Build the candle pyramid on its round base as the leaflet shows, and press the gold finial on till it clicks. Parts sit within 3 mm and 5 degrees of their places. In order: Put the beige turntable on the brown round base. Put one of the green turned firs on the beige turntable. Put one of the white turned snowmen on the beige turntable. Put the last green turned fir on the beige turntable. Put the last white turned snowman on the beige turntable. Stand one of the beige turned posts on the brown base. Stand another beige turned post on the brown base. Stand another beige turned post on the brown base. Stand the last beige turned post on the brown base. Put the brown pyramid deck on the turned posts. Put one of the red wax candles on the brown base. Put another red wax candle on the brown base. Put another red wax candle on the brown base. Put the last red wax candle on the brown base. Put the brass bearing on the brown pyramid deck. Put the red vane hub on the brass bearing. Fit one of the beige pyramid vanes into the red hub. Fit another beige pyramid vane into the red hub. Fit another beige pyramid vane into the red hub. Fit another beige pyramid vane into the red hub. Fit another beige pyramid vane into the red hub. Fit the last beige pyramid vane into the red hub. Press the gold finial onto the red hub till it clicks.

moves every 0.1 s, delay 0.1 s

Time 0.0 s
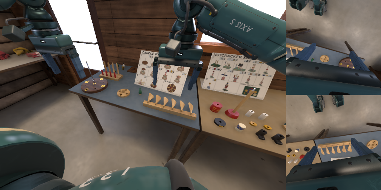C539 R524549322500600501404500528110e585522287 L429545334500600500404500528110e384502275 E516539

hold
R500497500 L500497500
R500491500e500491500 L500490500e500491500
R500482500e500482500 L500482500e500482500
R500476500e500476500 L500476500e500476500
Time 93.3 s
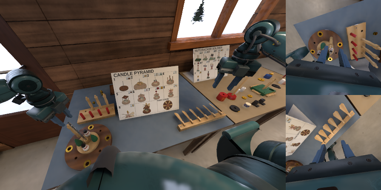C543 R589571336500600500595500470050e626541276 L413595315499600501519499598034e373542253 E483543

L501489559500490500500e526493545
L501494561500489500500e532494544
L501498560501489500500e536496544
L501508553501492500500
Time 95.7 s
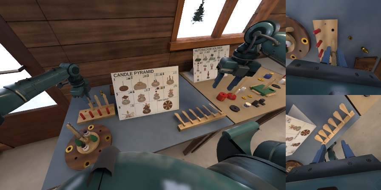C543 R589571336500600500595500470050e626541276 L414612353500600500497500600017e396550280 E483543

L500500500500500500496
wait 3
L500493500500500500504
L500486500e498490500
L500479500500501500500
L500476499500502500500
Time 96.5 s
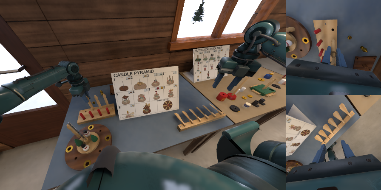C543 R589571336500600500595500470050e626541276 L414608353500600501497499600017e396547280 E483543

L501465498500505500500
L503455494500509500500
L508451484500513500500
L513457474499516500500e485478486
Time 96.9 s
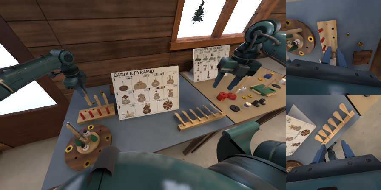C543 R589570336500600500595500470050e626541276 L415592352500600501507499600017e393539278 E483543

L518470464499518500500
L522483456499519500500
L523495452499520500500
L524501451499521500500
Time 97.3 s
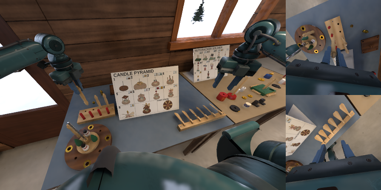C543 R589571336500600500595500470050e626541276 L423580336499600501532499595017e384535269 E483543

L525504451499521500500
L525505451499521500500e487500483
L524506450499521500500
L524507451499520500500
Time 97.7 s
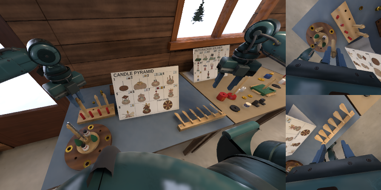C543 R589570336500600500595500470050e626541276 L433581316499600501560500580017e379536262 E483543

L525511452499519499500
L524517453499518499500
L520528460499515500500
L515536469499512500500
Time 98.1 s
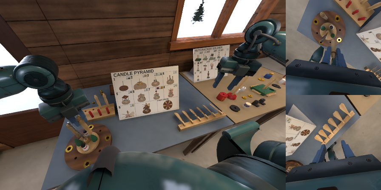C543 R589570336500600500595500470050e626541276 L443586296499600502579500561017e376540259 E483543

L510536481499508499500
L504531492499505499500
L501523498
L500516500e501503500
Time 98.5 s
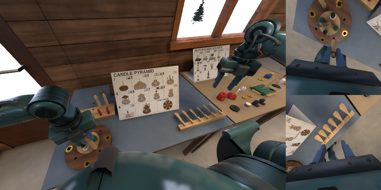C543 R589570336500600500595500470050e626541276 L446601289500600500585500552017e377547259 E483543

L500508500
L500503500
hold
hold
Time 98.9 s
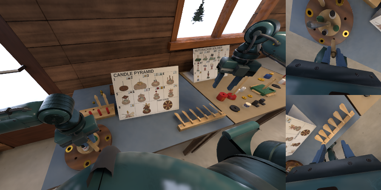C543 R589571336500600500595500470050e626541276 L446604289500600501585500552017e376547259 E483543

L500502501
L501505502
L501507502501500499500
L501506501
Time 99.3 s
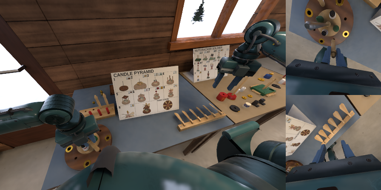C543 R589571336500600500595500470050e626541276 L446605290500600501585500552017e377548259 E483543

L500505500
L500504500
L500504500
L500504500
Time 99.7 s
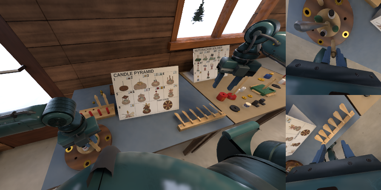C543 R589571336500600500595500470050e626541276 L446608290501600501585499552017e377549258 E483543

L500505500
L500506500
L500507500
L500506500
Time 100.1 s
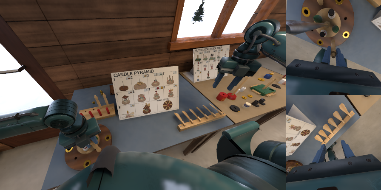C543 R589571336500600500595500470050e626541276 L446610290501600501585499552017e377550258 E483543

hold
hold
L500501500500500500515
L500501500500500500513
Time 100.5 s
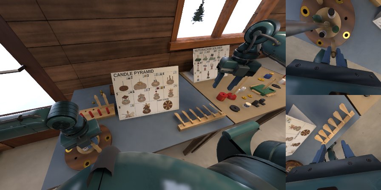C543 R589571336500600500595500470050e626541276 L446611290501600502585499552017e377551258 E483543

hold
hold
hold
hold
L500489500
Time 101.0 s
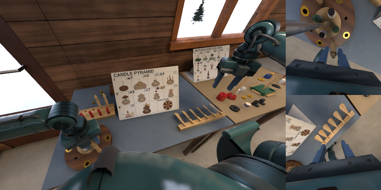C543 R589571336500600500595500470050e626541276 L446611290501600501585499552030e377551258 E483543

L500477500500500500504
L499469502
L498467507500498500500
L493470523499496500500
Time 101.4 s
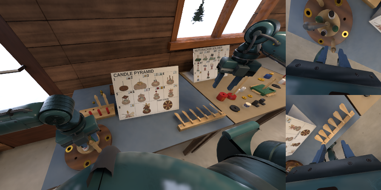C543 R589571336500600500595500470050e626541276 L446601290501600502585498553034e376545259 E483543

L488476540499493500500
L485485551500490500500
L484491556500488500500
L483494558500486500500e514493520
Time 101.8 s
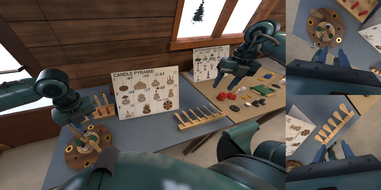C543 R589571336500600500595500470050e626541276 L441593307501600501578499562034e380542264 E483543

L482495558500485500500
L482496557501485501500
L482497558501485501500
L483499558501486501500
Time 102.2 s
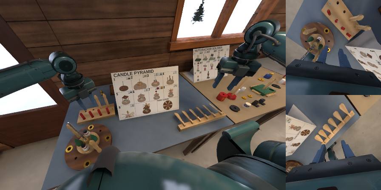C543 R589571336500600500595500470050e626541276 L434591331500600500563500578034e388540273 E483543

L483502558501487500500
L485510550501490500500
L488517540501493501500
L492521524
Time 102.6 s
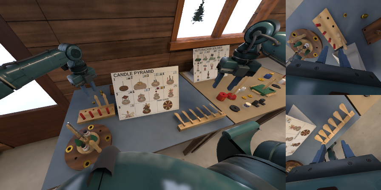C543 R589571336500600500595500470050e626541276 L427593353501600499549500587034e401542284 E483543

L497521509501499501500e507507504
L499514501e500504500
Le499499500
hold
